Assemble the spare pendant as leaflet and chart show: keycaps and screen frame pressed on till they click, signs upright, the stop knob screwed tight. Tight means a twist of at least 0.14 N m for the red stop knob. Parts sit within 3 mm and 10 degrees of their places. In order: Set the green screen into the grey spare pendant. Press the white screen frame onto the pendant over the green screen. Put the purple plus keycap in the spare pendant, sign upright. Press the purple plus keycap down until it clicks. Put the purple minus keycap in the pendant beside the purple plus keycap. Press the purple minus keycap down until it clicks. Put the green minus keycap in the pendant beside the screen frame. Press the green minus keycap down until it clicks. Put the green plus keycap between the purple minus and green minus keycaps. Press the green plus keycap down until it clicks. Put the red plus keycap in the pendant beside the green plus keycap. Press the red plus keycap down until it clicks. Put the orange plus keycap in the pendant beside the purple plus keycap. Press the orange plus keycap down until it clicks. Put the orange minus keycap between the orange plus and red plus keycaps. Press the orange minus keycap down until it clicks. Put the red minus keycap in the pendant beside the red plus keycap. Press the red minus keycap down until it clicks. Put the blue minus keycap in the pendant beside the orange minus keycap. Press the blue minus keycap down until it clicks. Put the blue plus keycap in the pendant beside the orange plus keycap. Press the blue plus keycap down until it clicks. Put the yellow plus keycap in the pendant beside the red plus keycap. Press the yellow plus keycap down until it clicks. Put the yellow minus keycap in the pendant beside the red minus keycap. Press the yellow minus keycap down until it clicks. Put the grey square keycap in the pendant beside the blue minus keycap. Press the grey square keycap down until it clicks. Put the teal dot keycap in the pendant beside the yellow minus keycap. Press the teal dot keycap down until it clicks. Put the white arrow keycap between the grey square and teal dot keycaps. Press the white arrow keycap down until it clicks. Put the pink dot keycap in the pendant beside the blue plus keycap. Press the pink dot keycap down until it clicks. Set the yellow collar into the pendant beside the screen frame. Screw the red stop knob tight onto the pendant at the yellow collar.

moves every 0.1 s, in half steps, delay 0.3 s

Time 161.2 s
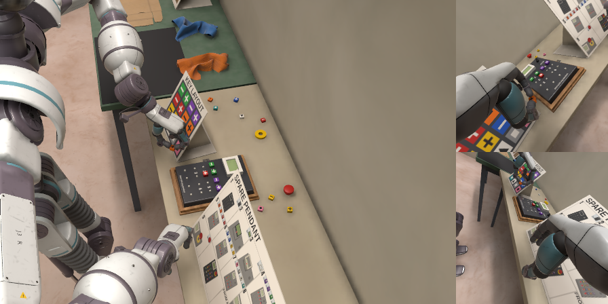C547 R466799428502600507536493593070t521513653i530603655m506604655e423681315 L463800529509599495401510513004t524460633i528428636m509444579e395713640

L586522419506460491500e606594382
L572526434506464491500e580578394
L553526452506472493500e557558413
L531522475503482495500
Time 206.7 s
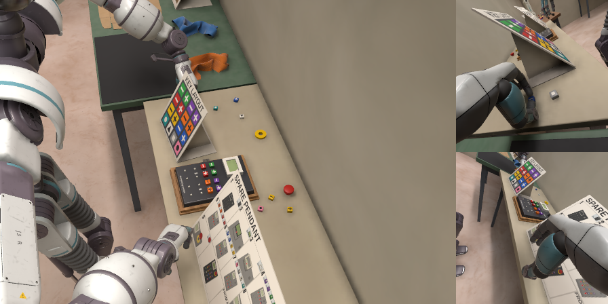C547 R466799428502600507536493593070t521513653i530603655m506604655e422681314 L466821616509598483450519584003t524460633i528428635m508446584e365703648

L534412480496490501500e490462508
L546392472493486502500m500498498e492458508
L551388468493484502500e490460508
L551392461491484502500e492468506
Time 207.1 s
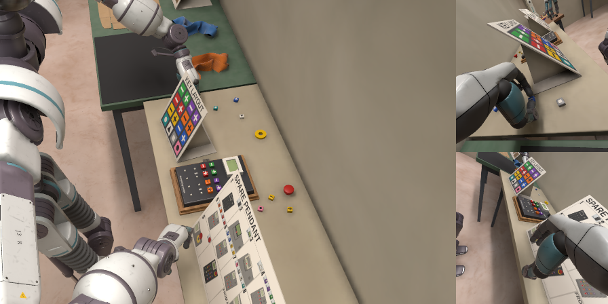C547 R466799428502600507536493593070t521513653i530603655m506604655e422681314 L470810614510598483447520582003t524460633i528428635m509446580e363698649

L553390460491482502500
L554390456491480502500
L550394451491478502500
L545396443490478499500
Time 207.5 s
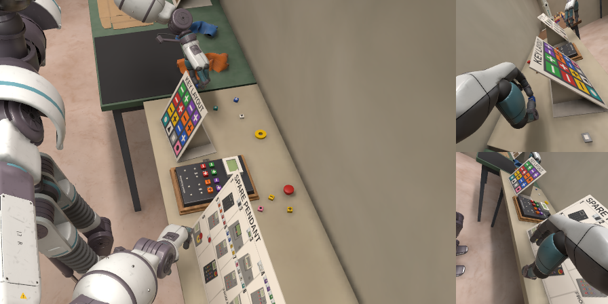C547 R466799428502600507536493593070t521513653i530603655m506604655e423681314 L480787606511597479437523574004t524460633i528428635m508444578e362690650

L539398434490476499500
L528410420490474499500
L518424412492474500500e500476502
L505450415494476499500e500480502
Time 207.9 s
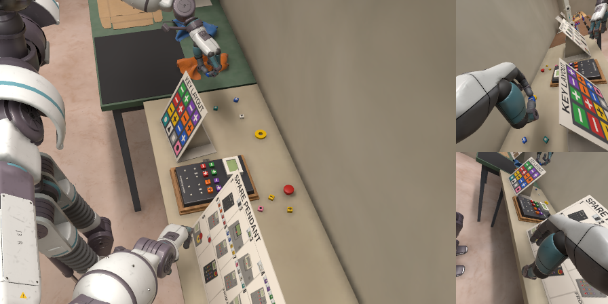C547 R466799428502600507536493593070t521513653i530603655m506604655e423681314 L490765595513596475426526561004t524460633i528428635m508444578e361686651

L497472423495480497500e502486500
L489494429496482499500
L488496433496484499500
L487506437498484500500
